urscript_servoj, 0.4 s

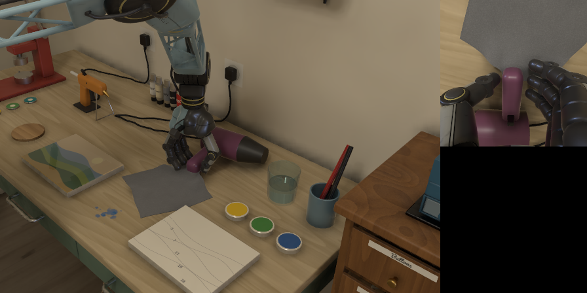R joints 31 75 44 85 115 -48 116, 797 -38 791, 0 0 -100, -22 98 0, 47, tips 0 -36 176, 30 34 178, 0 35 178, -30 35 178. Torso joints 630. Camera 40 -830 1534, 62 57 -53, 69 -73 2
servoj([0.5365, 1.3156, 0.7636, 1.4890, 1.9997, -0.8304, 2.0218])
rq_move(176)
set_thumb([0.000, -0.036, 0.176])
set_index([0.030, 0.034, 0.178])
set_middle([0.000, 0.035, 0.178])
set_ring([-0.030, 0.035, 0.178])
set_torso([0.630])

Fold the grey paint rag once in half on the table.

servoj([0.5232, 1.3254, 0.7739, 1.4477, 2.0151, -0.8543, 1.9994])
rq_move(177)
set_thumb([0.000, -0.036, 0.175])
set_middle([0.000, 0.034, 0.178])
set_ring([-0.030, 0.033, 0.178])
